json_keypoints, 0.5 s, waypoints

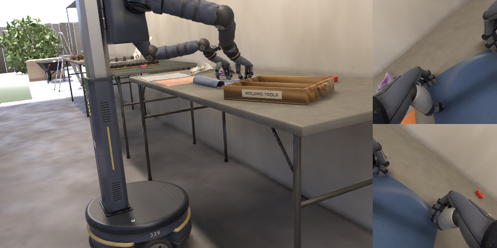R 604 -105 821, 0 7 -100, 100 -3 -1, 0, tips 16 45 122, 21 56 125, 4 55 124, -12 52 121, -28 54 109. L 604 86 815, 0 -7 -100, -100 2 0, 52, tips 15 -13 124, 21 -80 125, 4 -79 125, -12 -81 122, -28 -82 109. Base. Camera -418 -1678 1086, 39 89 -25, 91 -42 -8
{"right": {"points": [605.0, -113.7, 940.9, 594.4, -105.0, 821.2, 614.4, -105.6, 821.1], "thumb": [15.5, 44.5, 121.8], "index": [20.8, 56.4, 125.2], "middle": [4.1, 55.4, 124.0], "ring": [-12.2, 52.0, 121.3], "little": [-27.8, 53.6, 109.4]}, "left": {"points": [604.1, 93.5, 934.8, 567.9, 86.5, 815.1, 639.6, 84.9, 815.1], "thumb": [15.1, -12.9, 124.1], "index": [21.4, -79.9, 125.5], "middle": [4.4, -79.1, 124.8], "ring": [-12.4, -80.6, 121.6], "little": [-27.5, -82.4, 109.4]}, "base": [0.0, 0.0, 0.000]}

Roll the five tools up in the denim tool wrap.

{"right": {"points": [605.9, -113.9, 940.3, 595.0, -105.1, 820.7, 615.4, -105.7, 820.6], "thumb": [16.8, 53.8, 118.1], "index": [20.5, 48.5, 122.3], "middle": [4.3, 54.4, 123.7], "ring": [-12.2, 52.6, 121.3], "little": [-27.6, 54.3, 109.4]}, "left": {"points": [598.9, 93.0, 929.3, 577.0, 85.9, 809.5, 621.0, 84.9, 809.6], "thumb": [16.2, -33.5, 121.8], "index": [20.7, -68.5, 124.5], "middle": [4.4, -73.2, 124.6], "ring": [-12.4, -72.8, 121.7], "little": [-27.6, -74.3, 109.4]}}
